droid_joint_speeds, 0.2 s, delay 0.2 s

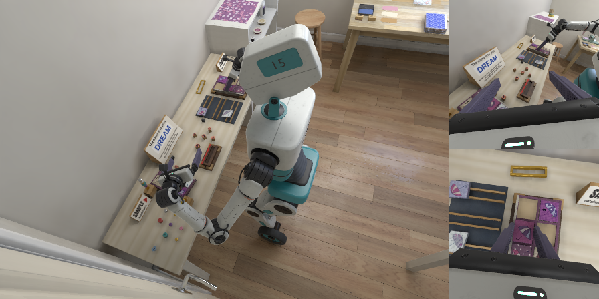R joints 103 84 -108 118 -102 62 35, 467 -378 47, 41 7 -91, 5 -100 -5, 51. L joints 24 44 28 119 -69 105 -4, 377 251 256, 30 -83 -47, -82 -47 31, 128. Torso joints 330. Base. Camera -103 641 1181, 30 -44 -85, -91 -39 -12

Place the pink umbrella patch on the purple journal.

[-0.05, 0.06, -0.03, 0.19, -0.33, -0.06, 0.21, 0.65, 0.00, 0.00, 0.00, 0.00, 0.00, 0.00, 0.00, 0.00, 0.000, 0.000, 0.000, 0.00]
